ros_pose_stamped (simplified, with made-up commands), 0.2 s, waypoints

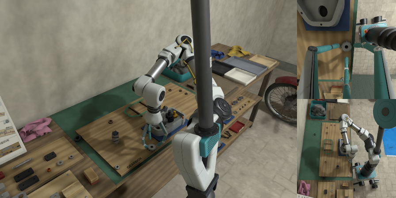R 318 -47 57, 0 0 -100, -79 62 0, 55, tips 0 -34 199, 30 17 199, -29 17 199. Base. Camera -138 632 872, 48 -67 -56, -80 -60 3
pose: {position: {x: 0.3184, y: -0.0473, z: 0.0571}, orientation: {x: -0.439, y: 0.899, z: 0.001, w: 0.002}}
gripper: {position: 0.0551}
thumb: {thumb_x: 0.0000, thumb_y: -0.0340, thumb_z: 0.1995}
index: {index_x: 0.0298, index_y: 0.0170, index_z: 0.1994}
middle: {middle_x: -0.0291, middle_y: 0.0168, middle_z: 0.1994}
base: {forward: 0.0000, left: 0.0000, turn_left: 0.000}

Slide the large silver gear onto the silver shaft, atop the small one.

pose: {position: {x: 0.3184, y: -0.0480, z: 0.0487}, orientation: {x: -0.439, y: 0.899, z: -0.002, w: 0.000}}
gripper: {position: 0.0550}
thumb: {thumb_x: 0.0000, thumb_y: -0.0341, thumb_z: 0.1995}
index: {index_x: 0.0296, index_y: 0.0171, index_z: 0.1995}
middle: {middle_x: -0.0288, middle_y: 0.0176, middle_z: 0.1993}
base: {forward: 0.0000, left: -0.0002, turn_left: 0.000}
